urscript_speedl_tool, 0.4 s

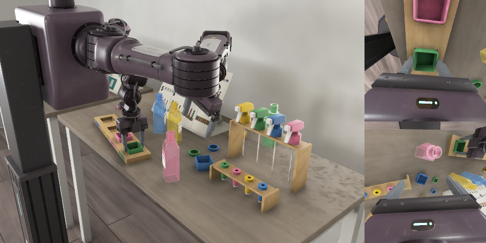R 46 463 1060, -24 94 25, -59 -34 73, 110. L -191 638 1233, 0 100 0, 88 0 47, 57. Base. Camera 679, 0 40 92, 100 0 0

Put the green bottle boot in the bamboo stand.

speedl(in_tool([-0.013, 0.045, 0.014, 0.32, 0.04, -0.22]), a=5) # right
rq_move(0) # right
speedl(in_tool([0.000, 0.000, 0.000, 0.00, 0.00, 0.00]), a=5) # left
rq_move(135) # left
set_base([0.000, 0.000, 0.000])
